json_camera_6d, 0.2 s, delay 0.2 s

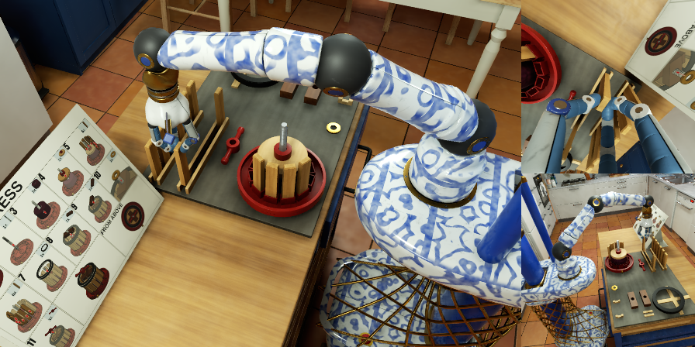R -186 -62 1036, 0 62 79, -94 -27 21, 4, tips 0 -20 146, 5 2 146, -5 2 146. Base. Camera 938, 0 -62 -79
{"arm": {"position": [-0.186, -0.062, 1.036], "rotation": [-0.344, 0.737, -0.582, -0.939, -0.273, 0.211], "gripper": 0.004, "thumb": [0.000, -0.020, 0.146], "index": [0.005, 0.002, 0.146], "middle": [-0.005, 0.002, 0.146]}, "base": [0.000, 0.000, 0.000]}

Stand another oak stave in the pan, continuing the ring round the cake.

{"arm": {"position": [-0.145, -0.083, 1.009], "rotation": [-0.587, 0.637, -0.499, -0.809, -0.460, 0.365], "gripper": 0.026, "thumb": [0.000, 0.004, 0.133], "index": [-0.025, -0.015, 0.118], "middle": [0.025, -0.015, 0.118]}, "base": [0.000, 0.000, 0.000]}
